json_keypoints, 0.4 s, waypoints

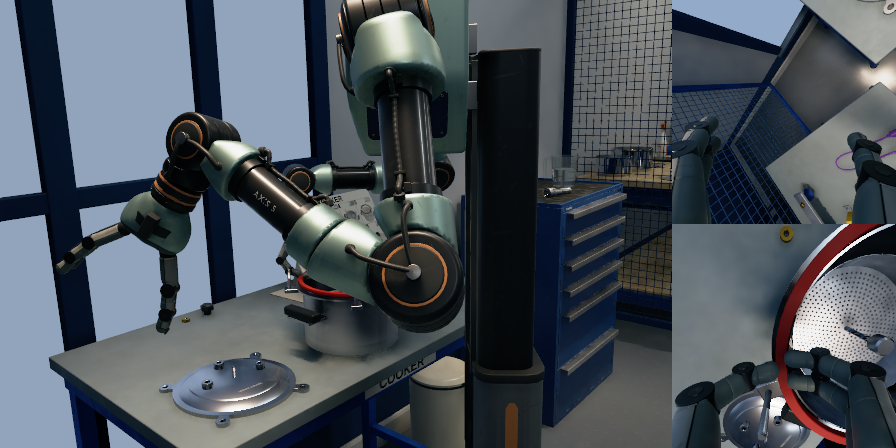R 290 -335 148, 0 0 -100, -99 16 0, 5, tips 0 -13 130, 12 9 130, -12 10 130. L 434 284 320, 58 0 -81, -81 0 -58, 126, tips 0 75 145, 12 -74 147, -12 -74 147. Base. Camera 58 1005 556, 11 -97 -20, -99 -10 -4
{"right": {"points": [290.8, -335.2, 268.1, 302.9, -337.4, 148.0, 278.1, -333.2, 148.1], "thumb": [0.0, -13.1, 129.8], "index": [11.5, 8.6, 130.3], "middle": [-11.5, 9.8, 130.5]}, "left": {"points": [364.4, 283.5, 417.3, 374.6, 283.7, 277.2, 493.6, 284.0, 362.0], "thumb": [0.0, 75.1, 145.5], "index": [11.5, -74.1, 146.5], "middle": [-11.5, -74.1, 146.6]}, "base": [0.0, 0.0, 0.000]}

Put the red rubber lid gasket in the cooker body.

{"right": {"points": [291.8, -335.5, 263.7, 301.3, -337.1, 143.7, 281.6, -333.8, 143.8], "thumb": [0.0, -0.4, 121.8], "index": [11.5, -1.9, 123.6], "middle": [-11.5, -1.7, 123.1]}, "left": {"points": [364.3, 283.4, 417.4, 374.3, 283.7, 277.3, 493.4, 284.0, 362.0]}, "base": [0.1, 0.0, 0.000]}
